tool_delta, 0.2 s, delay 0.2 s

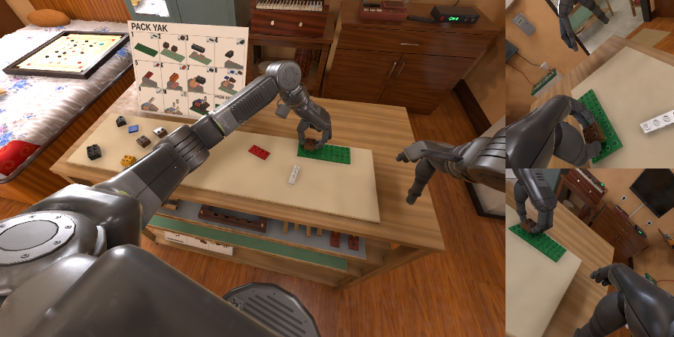R 342 422 275, 0 100 0, 24 0 97, 96, tips 15 -12 123, 21 106 124, 4 106 125, -13 107 122, -28 104 102. L 160 485 450, 0 100 -1, -97 0 25, 26, tips 15 -26 124, 24 -67 125, 6 -67 125, -10 -43 55, -22 -42 51. Base. Head 28 50. Camera 533, -3 81 59, 100 4 0

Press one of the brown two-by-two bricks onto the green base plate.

R500500500t500500500 L502501504500499499485t502472491i498515496m500514495r500501500l501500500 B500500500
